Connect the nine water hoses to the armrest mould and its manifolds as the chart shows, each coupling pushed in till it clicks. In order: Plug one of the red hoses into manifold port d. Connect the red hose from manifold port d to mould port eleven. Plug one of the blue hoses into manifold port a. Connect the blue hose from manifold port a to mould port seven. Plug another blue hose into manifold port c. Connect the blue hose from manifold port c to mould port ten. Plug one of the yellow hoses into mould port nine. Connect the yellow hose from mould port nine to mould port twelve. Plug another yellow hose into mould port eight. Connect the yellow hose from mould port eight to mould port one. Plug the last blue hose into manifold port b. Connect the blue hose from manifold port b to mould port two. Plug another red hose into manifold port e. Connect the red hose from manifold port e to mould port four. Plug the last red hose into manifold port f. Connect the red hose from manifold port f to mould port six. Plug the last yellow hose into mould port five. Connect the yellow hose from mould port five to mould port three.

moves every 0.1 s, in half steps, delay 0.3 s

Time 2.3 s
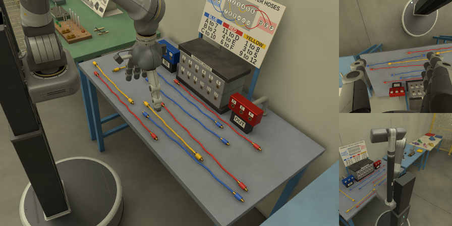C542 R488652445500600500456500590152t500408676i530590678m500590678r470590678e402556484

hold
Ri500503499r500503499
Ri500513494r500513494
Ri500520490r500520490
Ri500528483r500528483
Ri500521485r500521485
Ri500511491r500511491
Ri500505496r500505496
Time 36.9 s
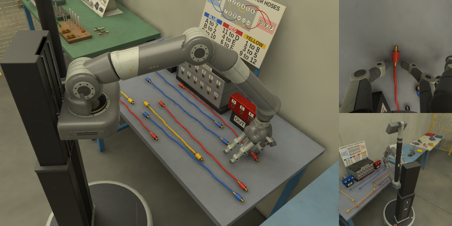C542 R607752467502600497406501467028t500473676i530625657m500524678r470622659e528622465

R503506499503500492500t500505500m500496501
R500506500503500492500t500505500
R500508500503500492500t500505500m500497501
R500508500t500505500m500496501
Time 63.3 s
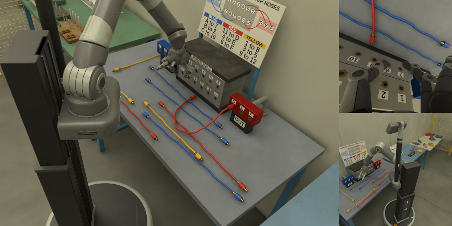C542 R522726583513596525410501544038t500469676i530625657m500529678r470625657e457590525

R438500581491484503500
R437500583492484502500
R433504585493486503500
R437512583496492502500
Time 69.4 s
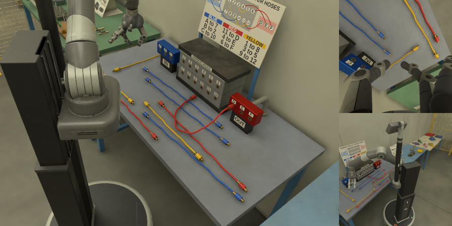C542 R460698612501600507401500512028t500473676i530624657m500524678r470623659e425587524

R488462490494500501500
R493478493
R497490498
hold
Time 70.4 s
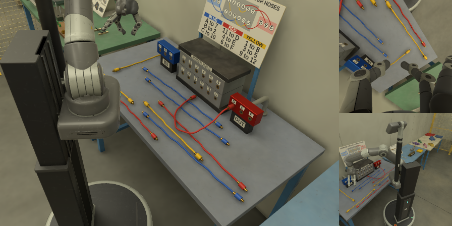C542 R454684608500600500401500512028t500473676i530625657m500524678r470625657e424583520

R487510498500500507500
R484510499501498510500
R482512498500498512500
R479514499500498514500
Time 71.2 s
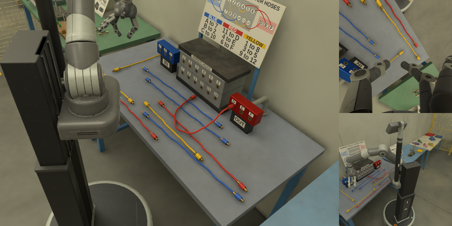C542 R448689608487599500401487510028t500473676i530625657m500524678r470625657e427583521

R466516501502498523500e509508508
R461514501504498524500e514508507
R461514501505500525500e517506506
R462512504505500525500e519506508
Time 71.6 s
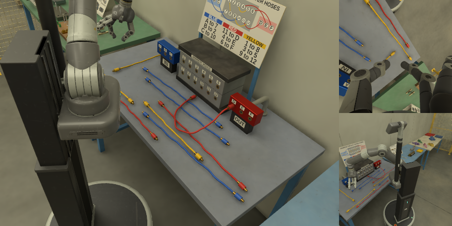C542 R440692608472596501404472508028t500473676i530625657m500524678r470625657e429585522

R458510506506500528500e521508509
R458508509508500529500e522508507
R457504510512502529500e522508507
R459498512514504530500e523506505
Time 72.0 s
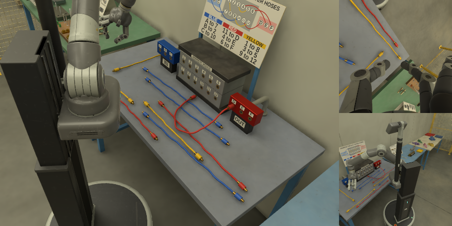C542 R430695609455589504411454506028t500473676i530625657m500524678r470625657e433586524

R461494515514504530500e524508506
R462490521518504531500e526508507
R468488524525502528500
R475482524528500519500
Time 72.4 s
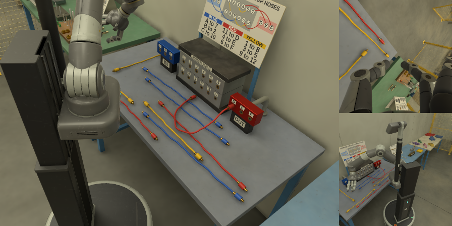C542 R421694612437576513423436503028t500473676i530625657m500524678r470625657e437588525

R483482522530496510500
R488482518532494499500e512488489
R493486514533492493500e510484485
R496484509534488489500e504482483
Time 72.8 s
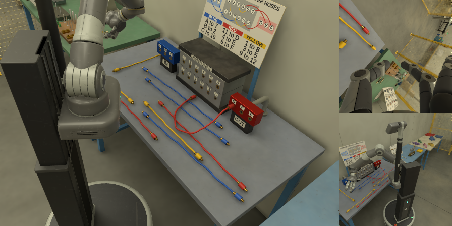C542 R414691618426562526434426488028t500473676i530625657m500524678r470625657e441588525

R496484509533488483500e499480483
R497486508532488480500e498478482
R498486506533486479500e499480480
R499486504532484476500e499480480
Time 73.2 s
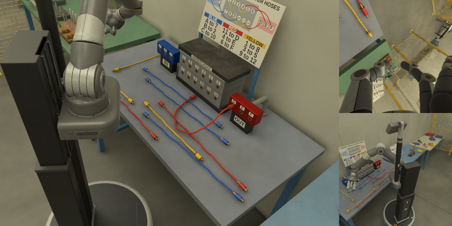C542 R413688621429561535430438465028t500473676i530625657m500524678r470625657e443584522

R501486506531484475500e497480479
R499486504532484473500e497480479
R499486504532482473500e495480478
R502484501530482472500e495480478
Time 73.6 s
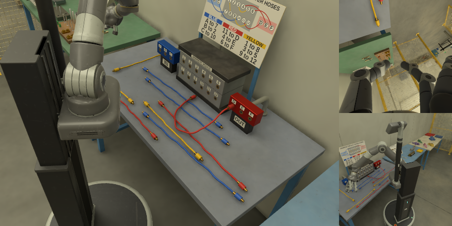C542 R413685623435563543426462444028t500473676i530625657m500524678r470625657e442580518

R502484501531482470500e496480476
R503486499531482467500e496480476
R503484499529480466500e496480476
R503484499527480465500e496482476
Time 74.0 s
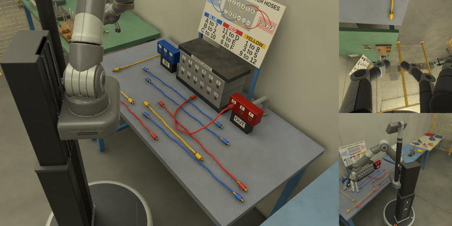C542 R414682624443565550431494428028t500473676i530625657m500524678r470625657e442575513

R506484499527480465500e496482476
R505486496526480464500e495482475
R506484494526480464500e496482473
R504484493525480461500e494482472
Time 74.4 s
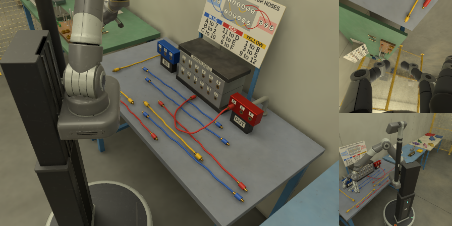C542 R415679624452567556446527421028t500473676i530625657m500524678r470625657e441571507

R503480495523480458500e488482471
R502476497522484455500
R497472501521490454500
R498464503519502460500
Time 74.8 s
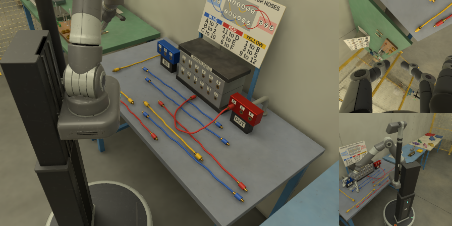C542 R416675623463569562471555422028t500473676i530625657m500524678r470625657e440567501

R511452509517514470500
R550438511516530482500
R596428510515544491500
R624436500512548500500
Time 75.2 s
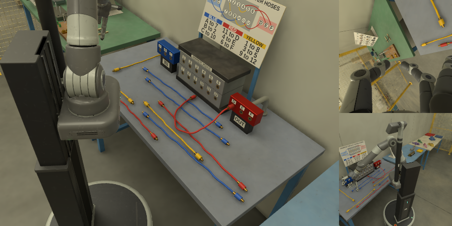C542 R417667624483567572490572431028t500473676i530625657m500524678r470625657e434563494

R625452491505544503500
R616470487500538500500
R595490486494530494500e508498495
R568504487489518488500e501502506
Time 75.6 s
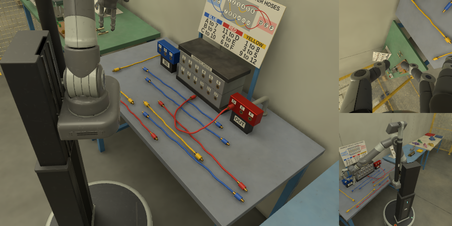C542 R442653625509561579472578444028t500473676i530625657m500524678r470625657e435560486

R544514491487510484500
R533522493484506485500
R530530494483506486500
R526536493480508490500
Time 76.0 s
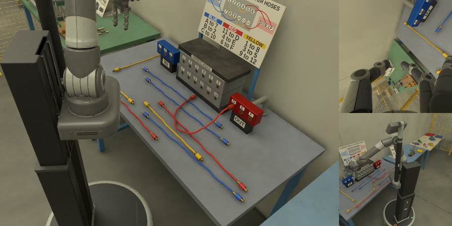C542 R458653622525564572469576443028t500473676i530625657m500524678r470625657e437560486

R524540492479516499500
R523544491480526509500
R520542491484534518500
R514538490487540523500
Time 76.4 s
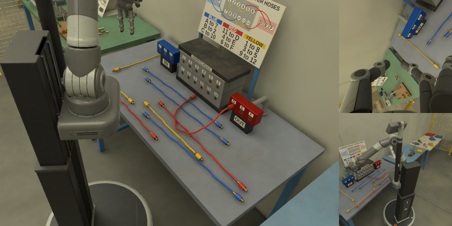C542 R465661620534572560469569434028t500473676i530625657m500524678r470625657e439562492

R508534488491544525500
R500532488493544526500
R496530488493542526500e516520530
R494528487494542524500e522520529
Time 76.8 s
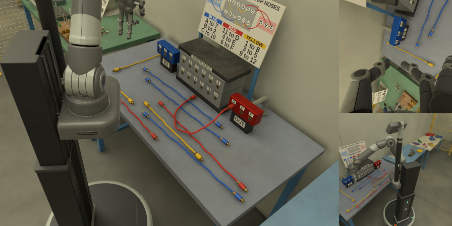C542 R468670617536583542441555441028t500473676i530625657m500524678r470625657e441567501

R492526487492540523500e520520528
R487524487492538523500e519520526
R483522489492534523500e519518522
R483518489491532521500e517518521
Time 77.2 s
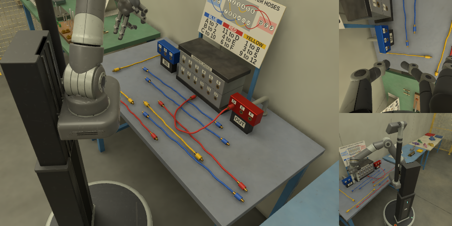C542 R467677614531592526416539462028t500473676i530625657m500524678r470625657e445571507

R483514489491530521500
R480512490491526521500
R480510490491524518500
R481508492493522514500
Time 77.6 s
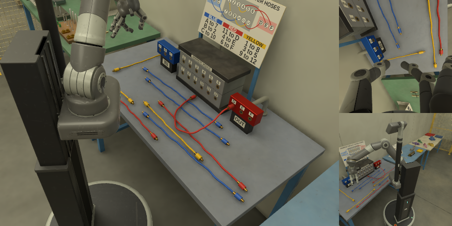C542 R462681611520597514404522484028t500473676i530625657m500524678r470625657e449575511

R484506495493520514500e517512511
R484504495494518513500e520512510
R489504495495514511500
R489502495495512511500
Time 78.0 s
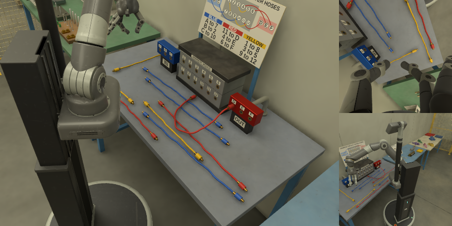C542 R458683609510599505400510500028t500473676i530625657m500524678r470625657e451578514

R491502496495510508500
R492502497497506505500
R494500498498504503500
hold
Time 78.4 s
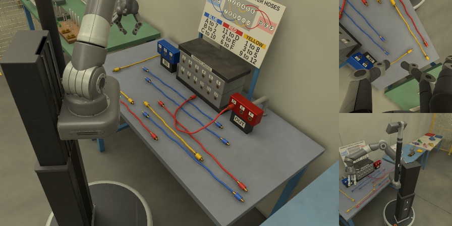C542 R455684608502600501400502509028t500473676i530625657m500524678r470625657e453580515

hold
hold
R512506493t500495500m500505500
R529516485502502501500
R554528473504506501500t500496500
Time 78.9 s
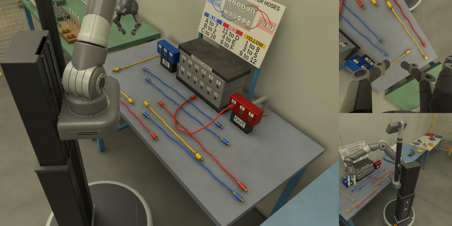C542 R455684608501600500401501511028t500473676i530625657m500524678r470625657e454580516

R573538462506510499500
R582544455508514498500
R583548454510518499500
R585548453511520498500
